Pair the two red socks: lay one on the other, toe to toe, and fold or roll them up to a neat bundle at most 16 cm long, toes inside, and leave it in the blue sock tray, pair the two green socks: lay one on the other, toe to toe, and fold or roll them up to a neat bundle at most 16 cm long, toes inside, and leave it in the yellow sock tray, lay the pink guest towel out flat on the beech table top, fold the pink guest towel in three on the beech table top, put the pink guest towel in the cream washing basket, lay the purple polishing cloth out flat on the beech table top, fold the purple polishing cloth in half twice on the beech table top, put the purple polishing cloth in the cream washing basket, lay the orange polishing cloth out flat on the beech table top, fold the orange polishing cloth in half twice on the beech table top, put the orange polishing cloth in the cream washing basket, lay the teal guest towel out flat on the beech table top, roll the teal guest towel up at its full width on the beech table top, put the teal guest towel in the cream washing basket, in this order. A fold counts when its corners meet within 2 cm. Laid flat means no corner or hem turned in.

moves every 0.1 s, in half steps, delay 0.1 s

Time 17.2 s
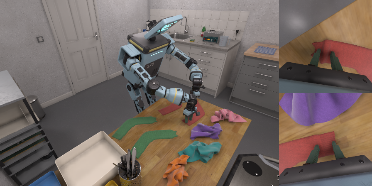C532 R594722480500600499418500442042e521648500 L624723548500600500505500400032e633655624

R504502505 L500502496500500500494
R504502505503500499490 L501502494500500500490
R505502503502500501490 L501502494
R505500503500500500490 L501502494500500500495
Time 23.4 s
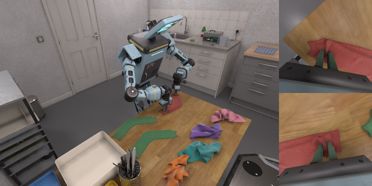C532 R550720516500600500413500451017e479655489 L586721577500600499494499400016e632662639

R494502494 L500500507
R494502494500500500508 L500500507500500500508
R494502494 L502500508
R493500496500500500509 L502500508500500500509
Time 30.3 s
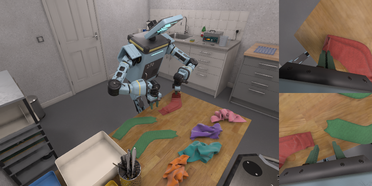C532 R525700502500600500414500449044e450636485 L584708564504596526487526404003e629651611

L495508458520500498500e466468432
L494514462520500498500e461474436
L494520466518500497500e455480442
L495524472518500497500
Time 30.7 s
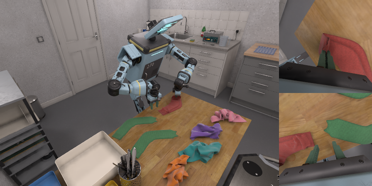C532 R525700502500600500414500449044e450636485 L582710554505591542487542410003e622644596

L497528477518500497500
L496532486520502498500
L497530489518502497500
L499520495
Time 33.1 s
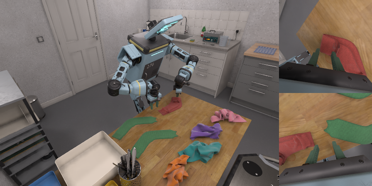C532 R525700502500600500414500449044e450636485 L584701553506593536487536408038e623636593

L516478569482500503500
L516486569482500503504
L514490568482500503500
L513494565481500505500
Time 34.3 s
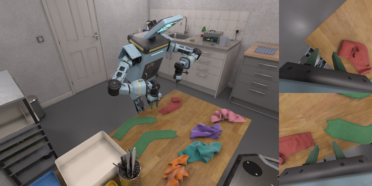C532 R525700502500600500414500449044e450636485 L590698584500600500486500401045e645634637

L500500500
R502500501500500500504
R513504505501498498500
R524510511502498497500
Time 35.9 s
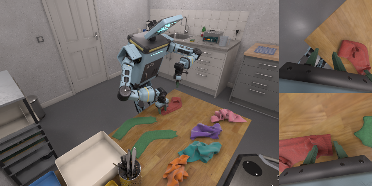C532 R545720511510599506416512446053e466651488 L590698583500600500486500401045e645634637

R503502502
R507500504498500499492
R506500506
R506502506499500502492
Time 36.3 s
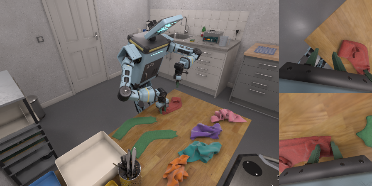C532 R546721512511599506417513446036e466652488 L590698583500600500486500401045e645634637

R506502506
R507502504500500500492
R509502505
R509504505500500500490
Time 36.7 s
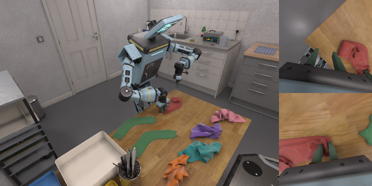C532 R547721513511599506417512446020e468653488 L590698583500600500486500401045e645634637

R509504505500500500490
R507504504500500500495
R509504505500500500495
R509504505
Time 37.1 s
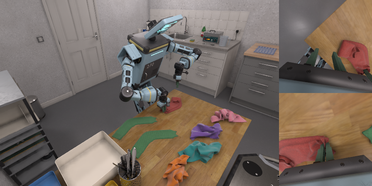C532 R549721514511599506417512446005e470654488 L590698583500600500486500401045e645634637

hold
hold
R500504500500500500490
hold
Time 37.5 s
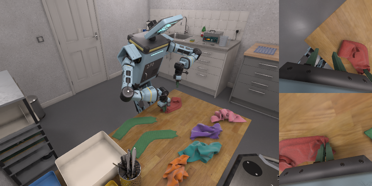C532 R550721515511599506417512446004e471654489 L590698583500600500486500401045e645634637

hold
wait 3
R503488502495500509500
R506472506491500516500
R513464510489500519500
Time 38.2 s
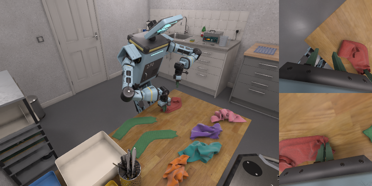C532 R550720515509600505416510446004e472654488 L590698583500600500486500401045e645634637

R518466513487500518500
R523472516487500518500
R527476518489500519500e578494508
R533480519489500519500
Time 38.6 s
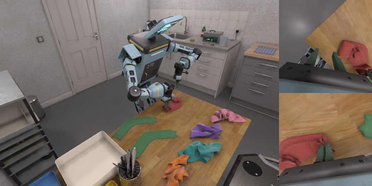C532 R554713518494600495416492446004e485654489 L590698583500600500486500401045e645634637

R534482517487500518500
R521492512491500511500
hold
hold
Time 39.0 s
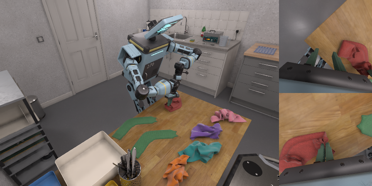C532 R560710521483598488418480447004e499653492 L590698583500600500486500401045e645634637

hold
hold
R522500515495500509500e541494512
R541502528491500516500e584480523
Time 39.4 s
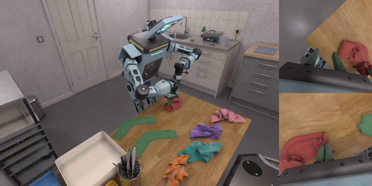C532 R560710521483598488417479447004e499653492 L590698583500600500486500401045e645634637

R545504530489500519500e594472529
R537510524489500519500e583474532
R528516519487500518500e574478536
R523522516487500518500e567482541
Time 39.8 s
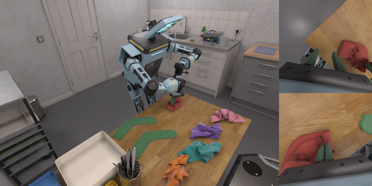C532 R569712527470593480422464450004e517649498 L590698583500600500486500401045e645634637

R518528513487500518500e559486541
R511530509490500517500e549488540 Le501494498
R504520505494500510500
hold
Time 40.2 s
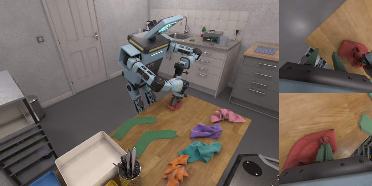C532 R572717529458587473427450453004e530646506 L590698584500600500486500401045e645634637

hold
R500500500
R500500500500500500514
R500498500500500500507
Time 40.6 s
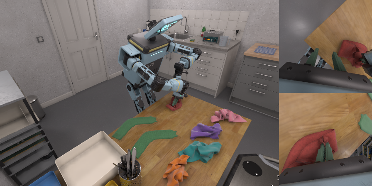C532 R572718529458587473427450453004e531645508 L590698583500600500486500401045e645634637

R497494498500500500516
R497492498
R498494499500500500512
R505492503e509488501
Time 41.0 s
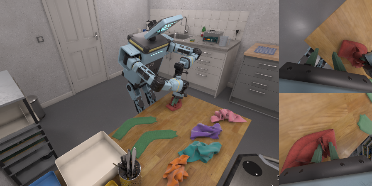C532 R571717529458587473427450453022e531645507 L590698583500600500486500401045e645634637

R512490507500500500505
R516488509
R515488511501500498503
R512478507505500491500
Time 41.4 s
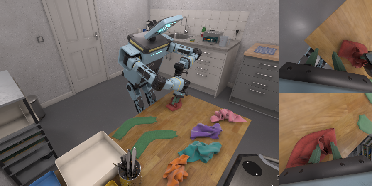C532 R574714531458587473427450453035e533643508 L590698583500600500486500401045e645634637

R506466506510500483503e480478467
R496456500514500480500
R484454495515500478504
R469458489515500478500
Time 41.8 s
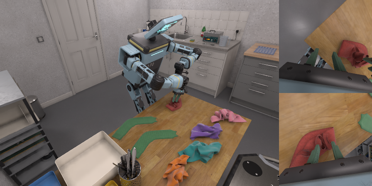C532 R574707532469593480422463450042e529639502 L590698583500600500486500401045e645634637

R457462482515500478503
R447472476514500480500
R440480472514500480503e400486445
R437490473514500480500
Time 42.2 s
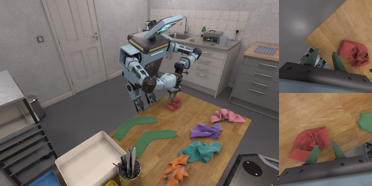C532 R566700528483598488418479447045e513636489 L590698583500600500486500401045e645634637

R439496474514500480504
R442506476514500480500
R450510478515500478503
R459512483515500478500
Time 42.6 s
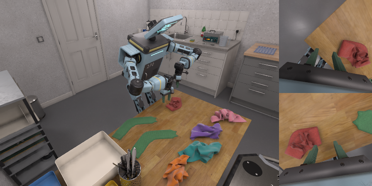C532 R552699522501600500416500446055e490635481 L590698583500600500486500401045e645634637

R468512488513500482500
R481508493509500489500
hold
hold
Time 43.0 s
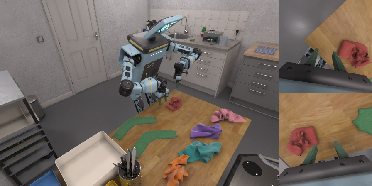C532 R546701520512599507417514446055e472635480 L590698583500600500486500401045e645634637

hold
R486500488 L497508485496500500503
R472498477 L494514471490500501497
R459496467 L491522460490500501500
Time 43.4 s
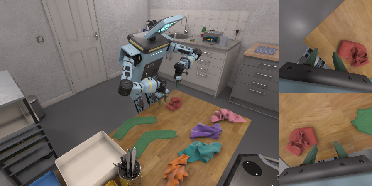C532 R544701518512599507417514446055e470635480 L590699581500600498486498401048e645634636

R452494463e439472502 L491526451490500501500
R447492456 L492534449489502503500
R443492451 L492540449487502502500
R440494452 L492546454487500502500
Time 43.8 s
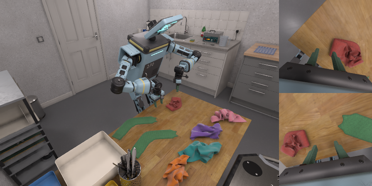C532 R534699509512599507417514446055e457629481 L588705571498599490485490402042e643638632

R439494453 L491548460487500502496
R445494455 L490550469490500501500e487526490
R451494458 L492548477490500501500
R458494462 L496542484487500502500
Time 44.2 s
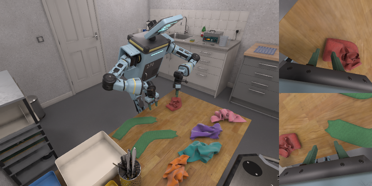C532 R521698499512599507417514446055e442624485 L586716563497598482486482403038e639645629

R464494470 L498534492489500503500
R478496485 L499520497493500500500
R493500496 L498508499498500499493
L499504497
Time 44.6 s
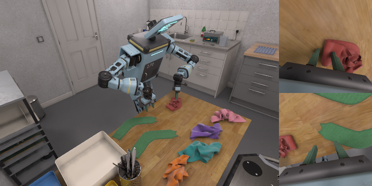C532 R515697494512599507417514446055e435621488 L586721561497597476486476404036e638649630

L499502495500500500494
L500502493
L500502493500500500490
L501502494500500500490
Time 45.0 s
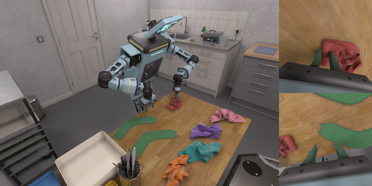C532 R515697494512599507417514446055e435621488 L585722560497597476486476404018e637650630

L500504496500500500497
L501506494
L501506494502500501494
L500506493
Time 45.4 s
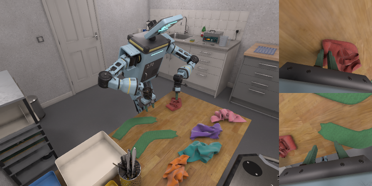C532 R515697494512599507417514446055e435621488 L585722559496597475485475404008e637650629

L500508496
hold
L501508498
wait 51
L499488497506508497500e503482479
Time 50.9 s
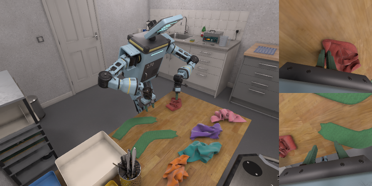C532 R515697494512599507417514446055e435621488 L585722558496597476485476404007e637650628

L497468494514516496500
L494458487516520496500
L489458482518522497500
L487460479516522496500
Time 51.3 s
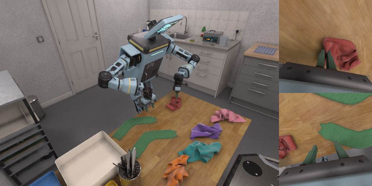C532 R515697494512599507417514446055e435621488 L584716557496599484476483404007e637645622

L484460475516520496500
L484466472516520493500
L480472470516520493500
L478478466516520493500
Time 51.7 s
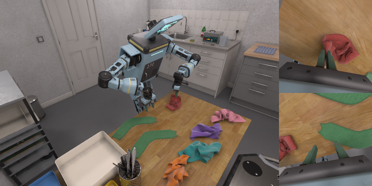C532 R515697494512599507417514446055e435621488 L582709553498600495463494407007e634639609

L476480465513518494500e464478438
L483488477507512495500
hold
hold
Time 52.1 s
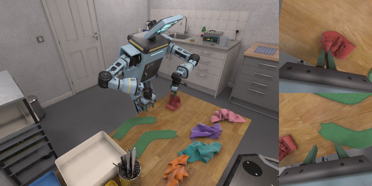C532 R515697494512599507417514446055e435621488 L577704545503600505450506414007e628635598

hold
hold
hold
L487496483503508499500
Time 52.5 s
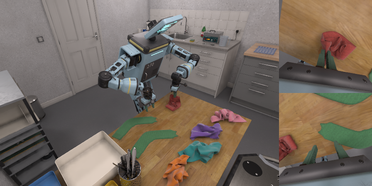C532 R515697494512599507417514446055e435621488 L577704545504600505450506414007e627635598

L473492466504518498500
L468494459507522495500
L472502461510520494500
L474508462509520492500
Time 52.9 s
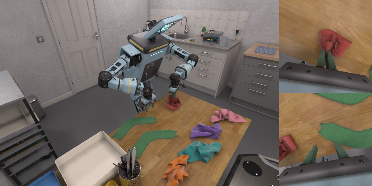C532 R515697494512599507417514446055e435621488 L573703540506600508441510420007e621634591

L476514465510520490500
L479518469510520490500
L481524473510520490500
L486528476509522489500
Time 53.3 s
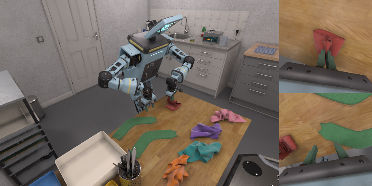C532 R515697494512599507417514446055e435621488 L568706532514598515431520430007e609635581

L490532481509522489500
L494536487507520488500
L494534490507518488500
L497522494504512493500
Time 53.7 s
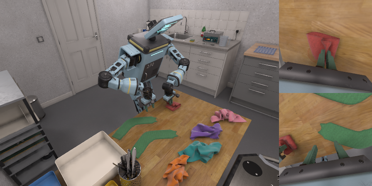C532 R515697494512599507417514446055e435621488 L566713528525595518423531444007e597637576

hold
hold
hold
hold
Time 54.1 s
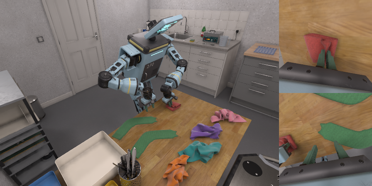C532 R515697494512599507417514446055e435621488 L565715527529594519422534448007e594638575

hold
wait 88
L498502499500500500505
L495502497
hold
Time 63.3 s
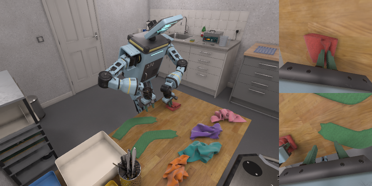C532 R515697494512599507417514446055e435621488 L565716527529594519422534448012e594638575

L498500499500500500497e498514503
L500500500500500500505e499524509
L500502500e497524510
L497502498500500500509
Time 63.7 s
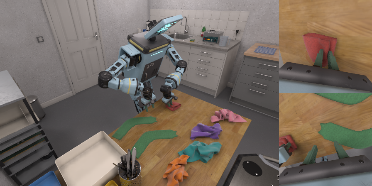C532 R515697494512599507417514446055e435621488 L565716527528594519422534448017e593641575

L495502497
L492502498
L490502494498500503500
L483500490496500507500
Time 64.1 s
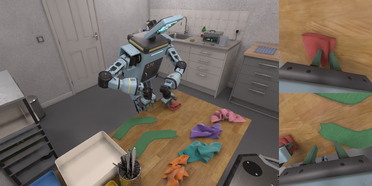C532 R515697494512599507417514446055e435621488 L563716526528594519422534448025e591643576

L480500486492500509500
L480500486492500509500
L480500486494500510500
L477500487494500510506
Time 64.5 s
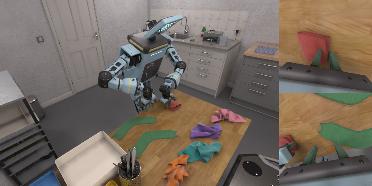C532 R515697494512599507417514446055e435621488 L559716524522596514420526447025e591643576

L484486491492498509500
L494464499493496508500
L505444507496496507500
L517438519497494505500
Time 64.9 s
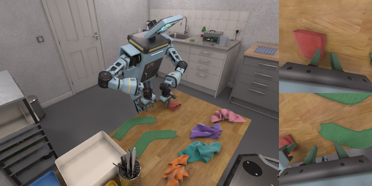C532 R515697494512599507417514446055e435621488 L557711522515598510419518444031e593643576

L528440532497494505500
L540444546497494505503
L551454560498494503500
L559466566498494503500
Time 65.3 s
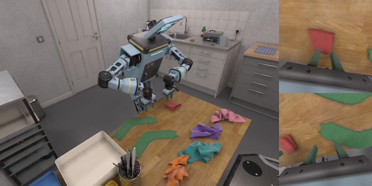C532 R515697494512599507417514446055e435621488 L562700529512599508421514441034e607639581

L564476574497494505500
L569480577497494505504e585494577
L570488579497494505500
L568494578497494505500
